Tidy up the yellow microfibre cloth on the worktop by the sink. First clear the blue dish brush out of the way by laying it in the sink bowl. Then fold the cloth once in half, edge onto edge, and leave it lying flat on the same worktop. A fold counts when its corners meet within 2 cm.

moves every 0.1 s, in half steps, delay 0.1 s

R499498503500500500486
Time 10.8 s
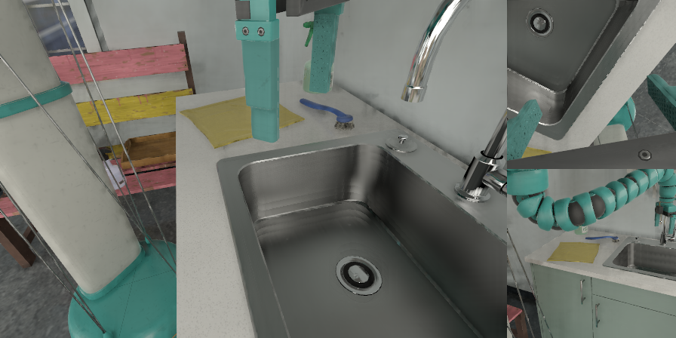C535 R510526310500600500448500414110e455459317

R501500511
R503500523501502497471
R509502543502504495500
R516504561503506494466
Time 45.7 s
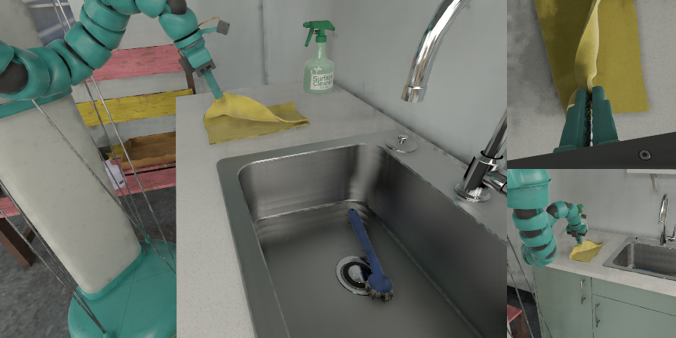C535 R475562421532594512534500406004e405522427

hold
R500500500
hold
hold
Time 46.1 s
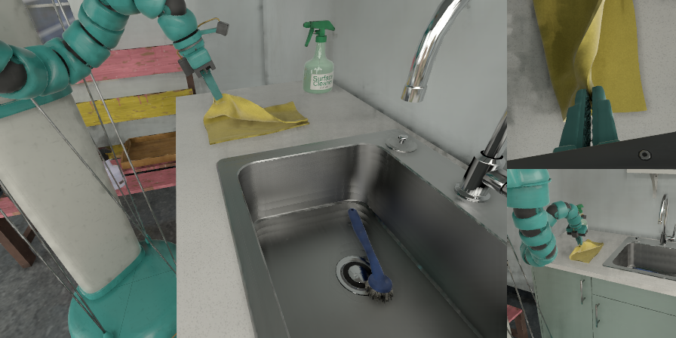C535 R475562421532594511534500406004e405522427

hold
R494506492
R488516481
R484528474
R484538470
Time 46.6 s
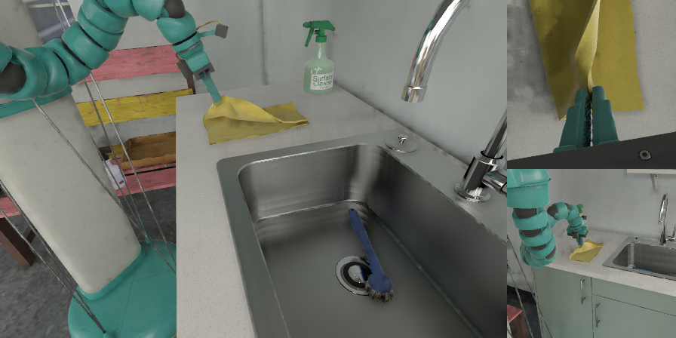C535 R473564418532594512534500406004e404524426

R487546471
R490548476
R492548484
R494542488e491532487
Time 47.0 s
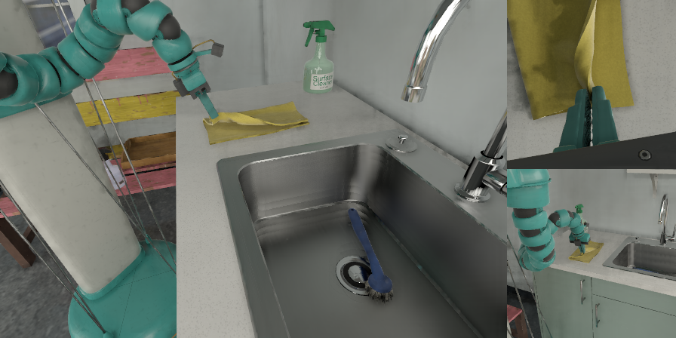C535 R471573413532594512534500406004e401529423

R496530493e494530489
R497520495500500500512e497524490
R497510499e499514494
hold
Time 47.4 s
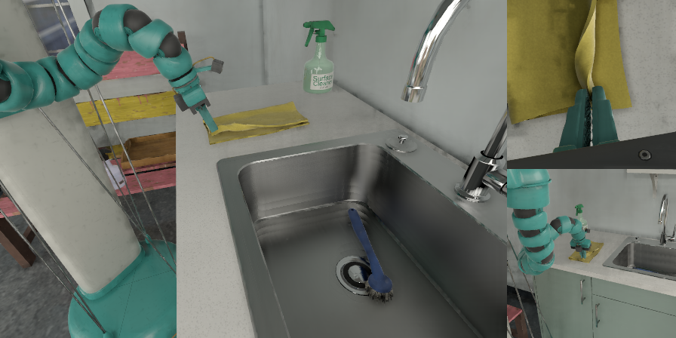C535 R470580411532594512534500406004e400535421

hold
hold
hold
hold
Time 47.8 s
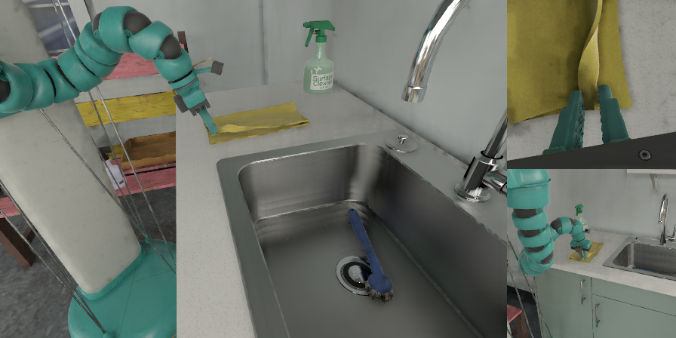C535 R470581411532594512534500406016e400535421

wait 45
R500500500500500500508
R501498497
R502496495500500500516
R503494492
R503492489
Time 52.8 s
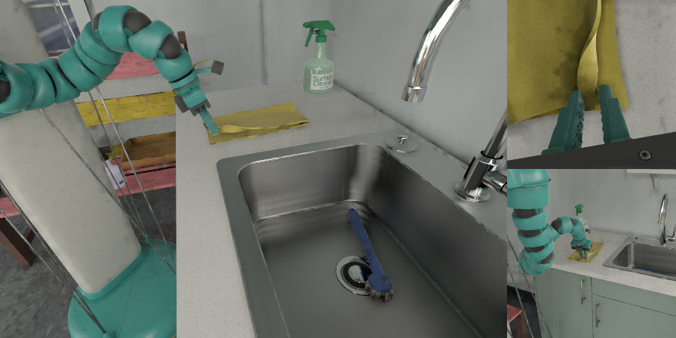C535 R471580409532594512534500406032e401535420

R505488484
R507484478e513482495
R508476476e515468499
R508468476e519470497
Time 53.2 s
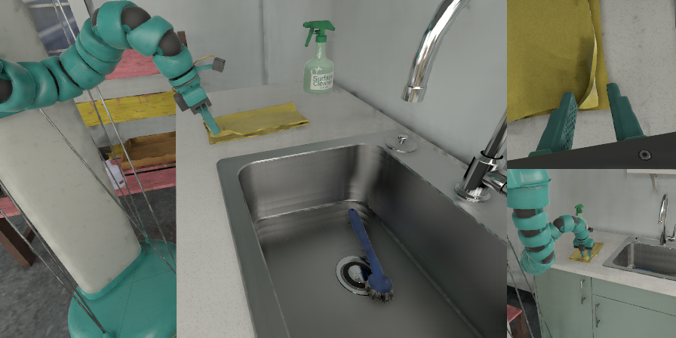C535 R472577405532594512534500406032e404532419

R507456483e521474498
R503450489500500500540e518466504
R493458495500500500540e506468508
R481472494498500501540e494480510
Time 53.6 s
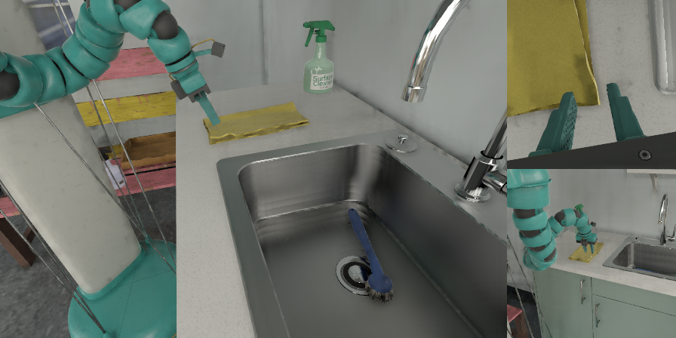C535 R472567402532594512534500406032e407525420

R469472492498500501540e485474515
R460468489500500500540
R462470493500500500540
R472480494498500501538
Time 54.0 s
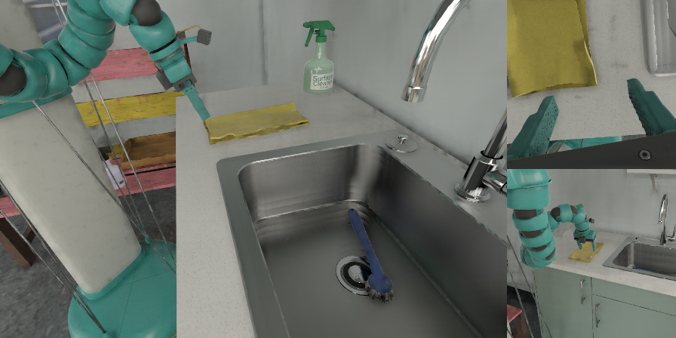C535 R465561400533594512534500406087e404519423

R486490498
hold
R500498500
hold
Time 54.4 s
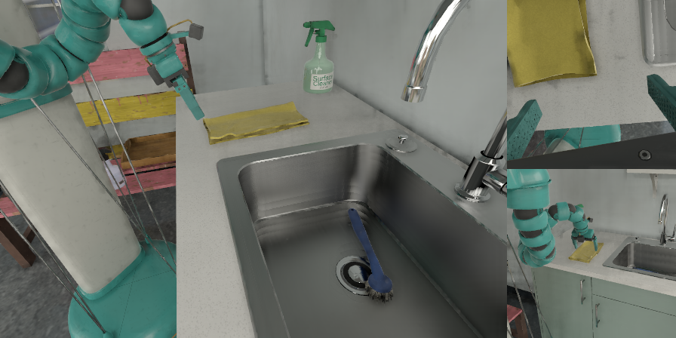C535 R464560399532594511534500406110e403517424

hold
hold
R490492512
R482484525
R471474540
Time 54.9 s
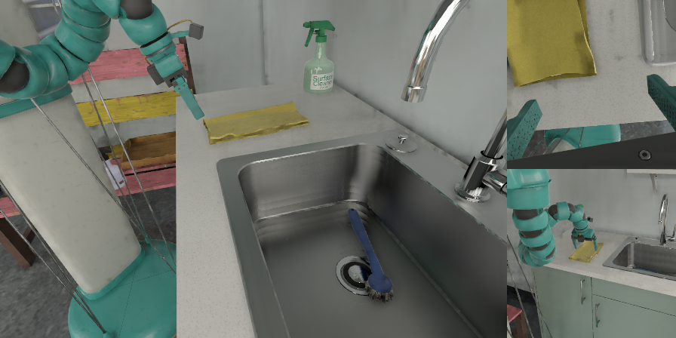C535 R462559401532594511534500406110e401516426

R467468549e456464537
R469472545
R475480534
R486488516
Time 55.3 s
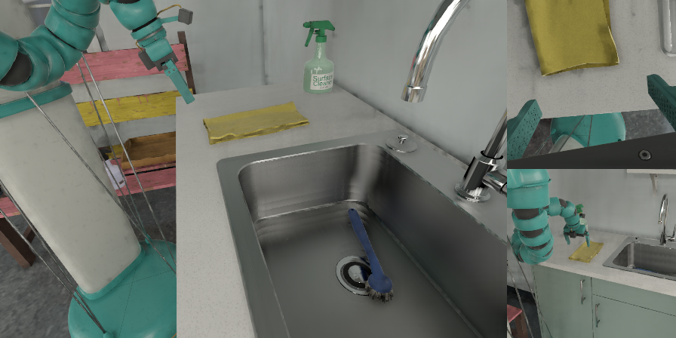C535 R456553410532594511534500406110e393510433

hold
Re482460500
hold
hold
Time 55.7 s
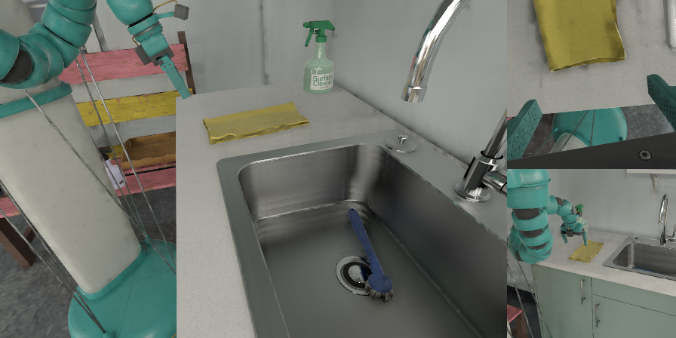C535 R455552411532594512534500406110e391505433

R498500501
hold
hold
R501502502
R501506502
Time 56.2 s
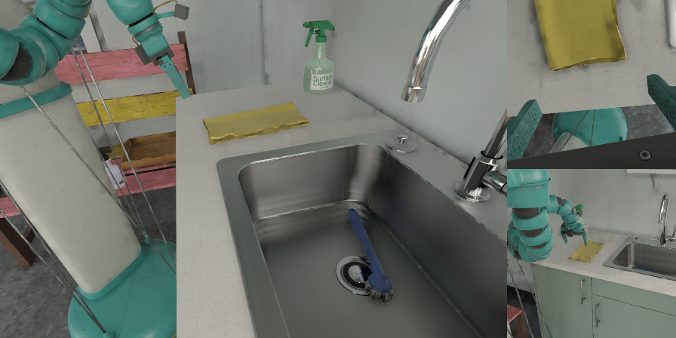C535 R455552411532594511534500406110e391506433

hold
hold
hold
hold
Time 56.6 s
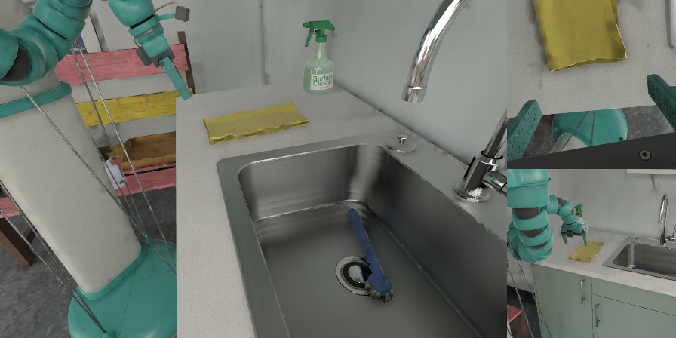C535 R455553411532594511534500406110e391506433

hold
hold
hold
hold
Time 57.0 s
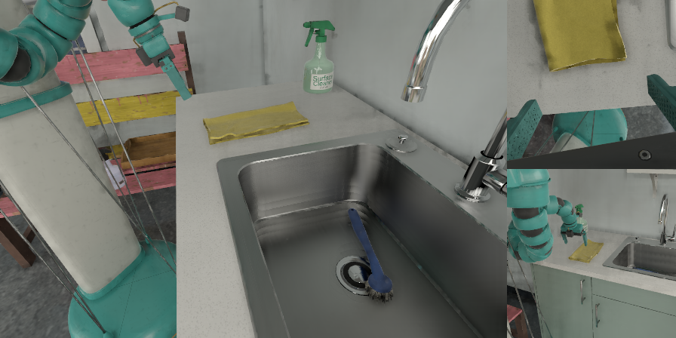C535 R455553411532594511534500406110e391506433

hold
hold
hold
hold
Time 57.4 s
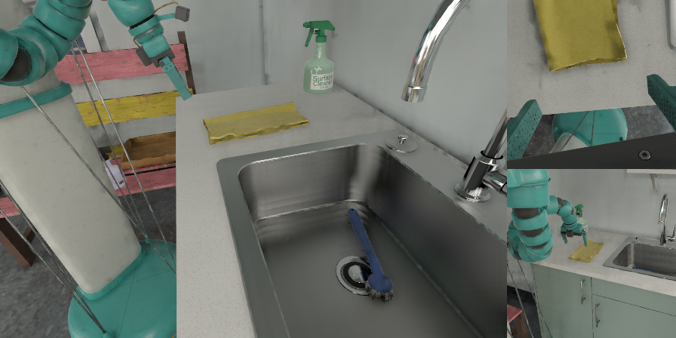C535 R455553411532594511534500406110e391506433

done
